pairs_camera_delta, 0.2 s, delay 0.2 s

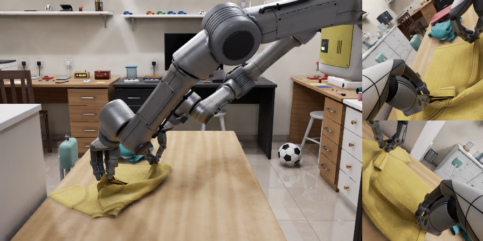R -92 134 1218, 0 97 23, -100 0 2, 0, tips 18 47 132, 25 60 135, 6 58 134, -11 56 132. L -210 160 1029, -4 96 29, 56 26 -79, 0, tips 18 -46 132, 24 -61 135, 6 -60 134, -11 -57 132. Base. Camera 1222, 0 -97 -24

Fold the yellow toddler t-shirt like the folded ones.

R: position x=+0 y=+0 z=-1 rotation rx=+0.0 ry=+0.0 rz=-0.1 thumb thumb_x=+0 thumb_y=+8 thumb_z=-3 index index_x=-1 index_y=-8 index_z=-3 middle middle_x=+0 middle_y=-2 middle_z=-1 ring ring_x=+0 ring_y=+1 ring_z=+0 | L: position x=+1 y=-1 z=-1 rotation rx=+0.0 ry=-0.4 rz=-0.2 thumb thumb_x=+0 thumb_y=-7 thumb_z=-2 index index_x=-1 index_y=+7 index_z=-2 middle middle_x=+0 middle_y=+3 middle_z=-1 ring ring_x=+0 ring_y=+1 ring_z=+0 | base forward=+0 left=+0 turn_left=+0.0
